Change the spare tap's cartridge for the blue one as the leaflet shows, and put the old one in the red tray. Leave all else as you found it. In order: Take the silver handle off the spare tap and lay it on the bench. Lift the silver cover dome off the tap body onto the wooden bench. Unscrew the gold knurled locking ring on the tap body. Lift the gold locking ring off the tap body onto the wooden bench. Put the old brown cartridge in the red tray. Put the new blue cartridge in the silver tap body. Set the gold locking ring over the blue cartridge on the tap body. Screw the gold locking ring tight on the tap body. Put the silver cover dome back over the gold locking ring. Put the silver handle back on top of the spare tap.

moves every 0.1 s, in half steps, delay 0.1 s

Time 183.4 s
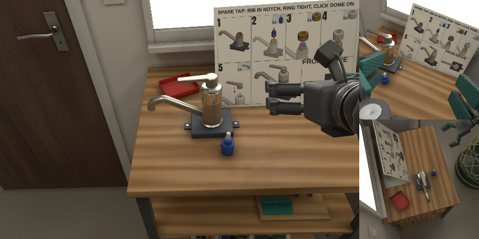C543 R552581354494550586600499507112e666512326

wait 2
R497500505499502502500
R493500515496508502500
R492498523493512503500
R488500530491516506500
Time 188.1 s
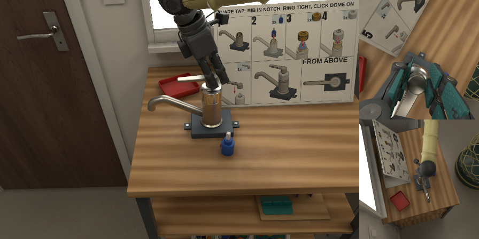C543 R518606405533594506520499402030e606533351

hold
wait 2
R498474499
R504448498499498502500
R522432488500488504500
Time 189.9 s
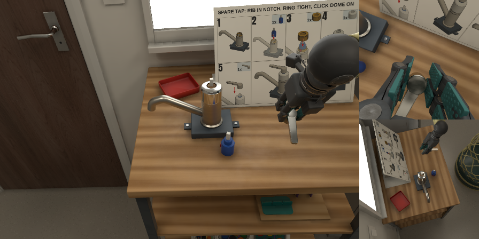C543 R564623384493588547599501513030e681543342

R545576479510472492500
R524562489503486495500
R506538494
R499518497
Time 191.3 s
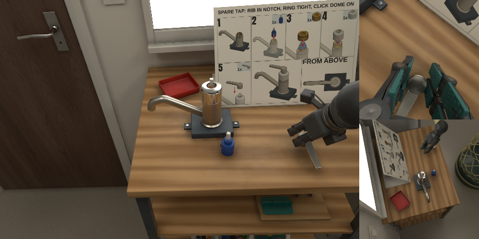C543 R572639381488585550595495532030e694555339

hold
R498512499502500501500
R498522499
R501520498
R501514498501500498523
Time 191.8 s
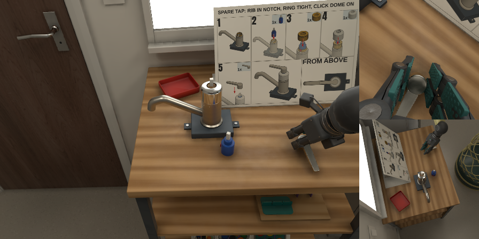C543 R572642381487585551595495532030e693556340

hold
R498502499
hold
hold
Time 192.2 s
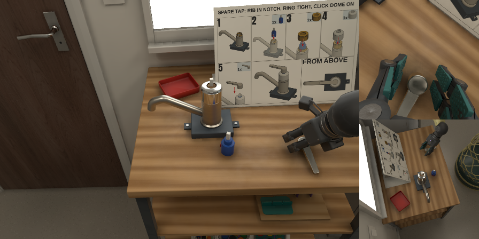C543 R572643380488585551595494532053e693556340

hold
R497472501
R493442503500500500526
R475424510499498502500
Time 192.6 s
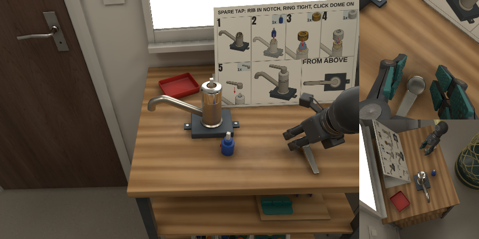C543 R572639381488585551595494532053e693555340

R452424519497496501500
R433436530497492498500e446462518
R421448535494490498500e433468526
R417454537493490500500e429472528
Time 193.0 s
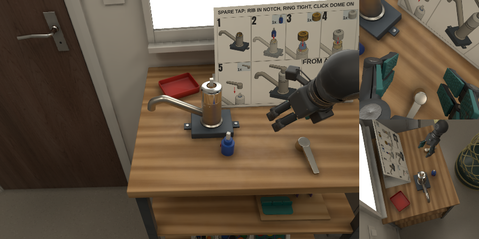C543 R560624386486586549593495536079e686547340

R417454537493488500500
R415454536493488500500
R417454537494488501500
R417454537494488501500
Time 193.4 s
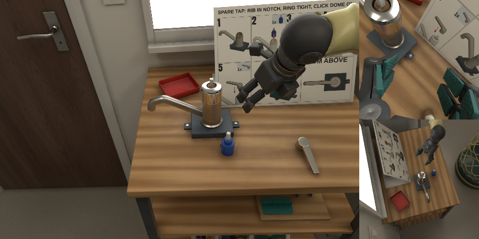C543 R542614394482589542590497544079e670541346

R418454535494488501500
R418454535494488501500
R418460535497490501500
R427494532497494501500
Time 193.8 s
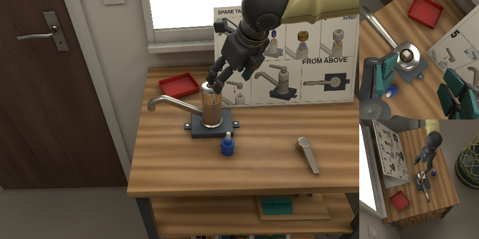C543 R523603402479591536585499552079e653537351

R441532526499496502500
R469554515
R492560505e493528515
R503548499e502526511
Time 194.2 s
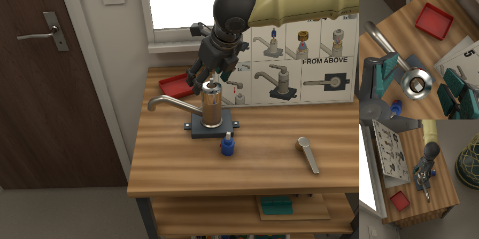C543 R513610406478591534584500555079e640540355

R501536498
R501518498
R501504498
hold
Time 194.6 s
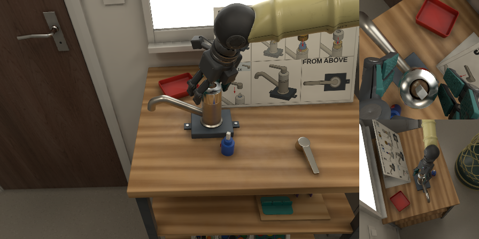C543 R513617406477591535584500555079e640544357

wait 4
R501500498
hold
hold
hold
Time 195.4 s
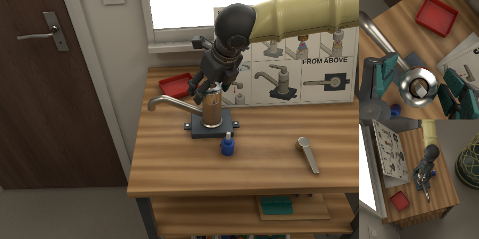C543 R513617406477591535584500554079e641544357

R502498501
R503498499500500500460
R501498498500500500460
R500500500500500500460
R500500500500500500460
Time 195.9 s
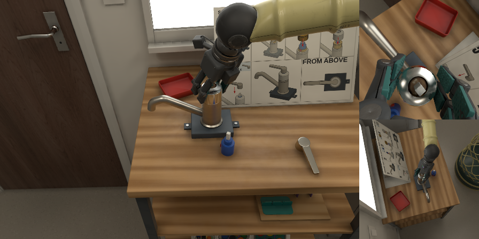C543 R514617406477591535584500554056e641544356

R500498500500500500490
R500480500500500500490
R500454500500500500490
R498426499500498500500
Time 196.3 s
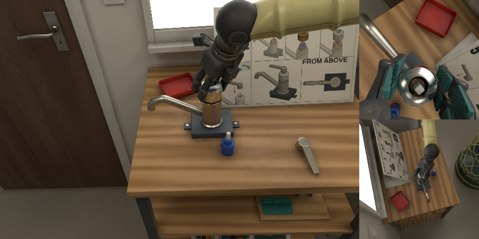C543 R514614406477591535584500554055e641543356

R496414495501496498500
R487420480499490497500
R476442463498482499500
R466496452498478499500
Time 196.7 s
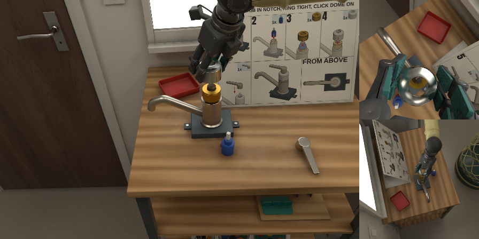C543 R512596403476591533580500559055e641537353

R462550445498474499500
R460574444498472499500
R465576444499472502500
R466576442499472502500
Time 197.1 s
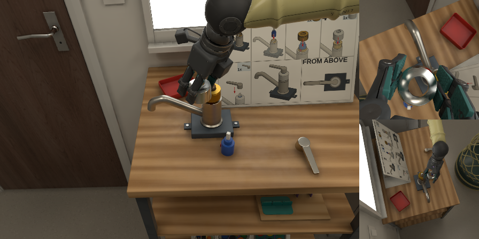C543 R504607391471592527567499574055e638539355

R466578445499474502500e485542524
R465578447499474502500
R469578449501476503500
R477580459501482503500
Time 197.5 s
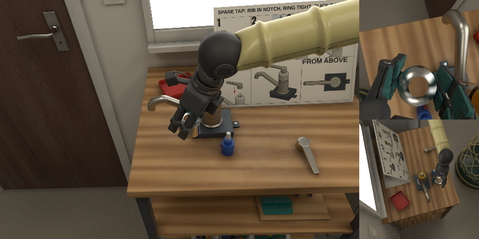C543 R496624379465591521551500586055e634548359

R484576473500490500500
R491558487500496500500
R498536496
R501516498
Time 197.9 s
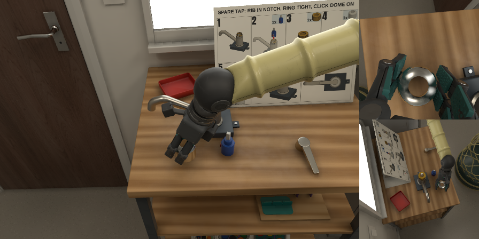C543 R493639374463591519545500589055e630554362

hold
hold
hold
hold
R500510500
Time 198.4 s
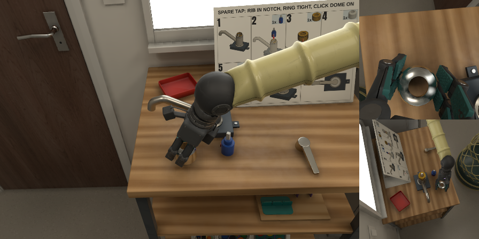C543 R493640374463591519545500589055e630555363

R500520500
R498522499
R498516499500500500524
R501508498
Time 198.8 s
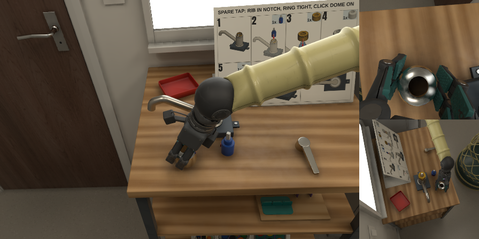C543 R493644374463591519545500589055e629556363

hold
hold
hold
hold
R500472500
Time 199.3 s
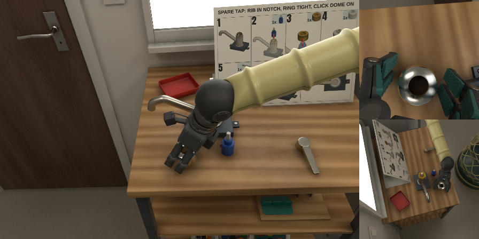C543 R493644374463591519545500589080e629557363

R500440500497502501492
R506420509490518501500e515472488
R513418520483538501500e513470487
R519436526476560501500e506470487
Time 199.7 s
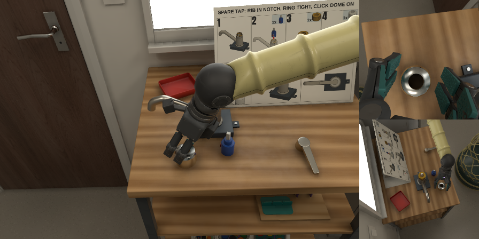C543 R494633375464591518550503586072e631553361

R518454528469576499500
R519466529468582498500
R521470530471582498500
R524472530473584497500
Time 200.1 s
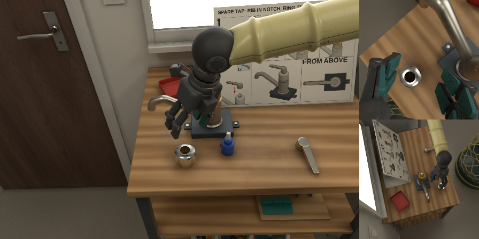C543 R498622381472595514587518546072e631546359

R523472531476586497500
R520472532477586495500
R523472531478584493500
R523470531481586493500
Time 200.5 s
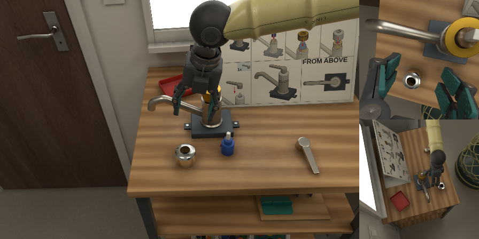C543 R503616388482598509596519479072e629539356

R523470531485586490500
R521470530488586490500e475472484
R523472531489586491500
R529482540490580489500
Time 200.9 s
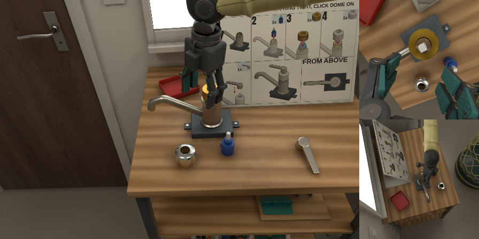C543 R509609395492600504562508422072e624532352

R533494545493566488500
R521524530497538493500
R509550513
R502552504501502498500
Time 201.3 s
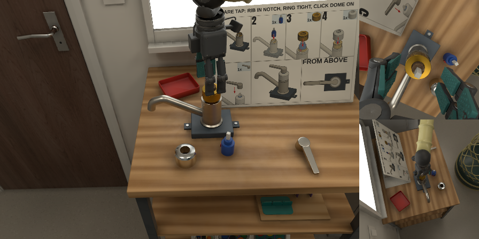C543 R514609403500600500519500402072e620530351

R500534500
R499516497
hold
hold
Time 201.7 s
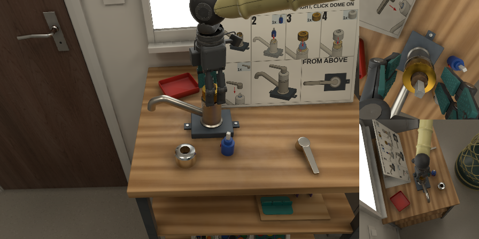C543 R515617404500600500518500402072e619533352

hold
R498500499
R496500500500500500460
R497500501500500500460
R498500499500500500460
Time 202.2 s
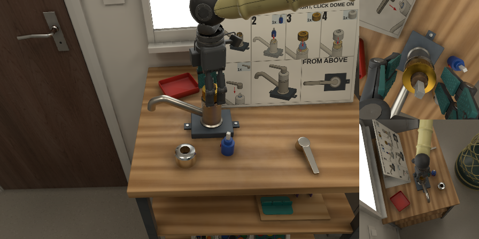C543 R515617404500600500518500402067e619533352

R500500500500500500460
R500500500500494500490
R500500500500464500490
R500500500499430502490
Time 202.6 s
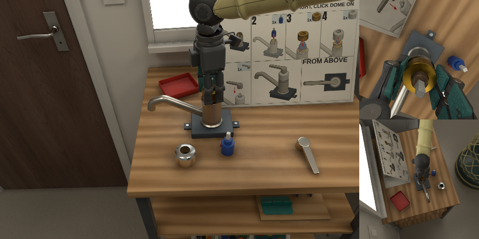C543 R514617404500600500520500402047e619533352

R500500500499408502500
R500500500499398502500
R499500502497394501500
R497500501497394501500
